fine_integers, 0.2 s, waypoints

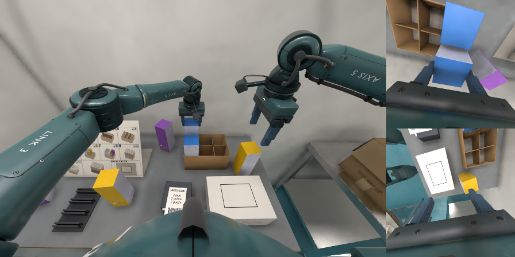R 397 -199 384, 1 0 -100, 100 1 1, 82. L 606 8 238, 15 1 -99, 0 100 1, 69. Base. Head 0 42. Camera 113 0 647, 74 0 -67, 0 -100 0
39728,-19871,38429,22076,22215,58,8173,60617,760,23831,-9,29905,181,6859,0,0,0,-1,7313

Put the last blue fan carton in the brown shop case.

39718,-19852,38436,22076,22215,61,8173,60517,660,20331,4,29904,176,6531,-18,18,4,23,7313
